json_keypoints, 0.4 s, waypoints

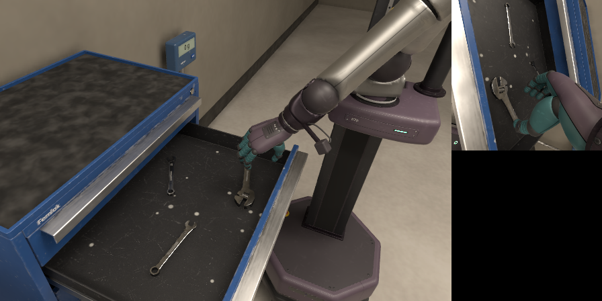R 367 -227 126, -34 -12 -93, 61 -78 -12, 58, tips 15 10 124, 21 83 125, 4 83 125, -12 84 121, -28 85 109. Camera 1016 -75 659, -74 -29 -61, -40 92 5
{"arm": {"points": [408.7, -212.3, 237.9, 343.7, -196.5, 130.9, 391.2, -257.5, 121.4], "thumb": [15.2, 10.3, 124.2], "index": [20.8, 83.3, 125.4], "middle": [3.7, 83.0, 125.3], "ring": [-12.3, 83.6, 121.4], "little": [-27.7, 85.5, 109.2]}}

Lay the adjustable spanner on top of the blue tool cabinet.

{"arm": {"points": [341.6, -271.6, 220.3, 329.7, -234.8, 100.2, 353.7, -309.4, 100.5], "thumb": [15.2, 9.9, 124.6], "index": [21.0, 83.7, 125.0], "ring": [-12.4, 83.9, 121.7]}}
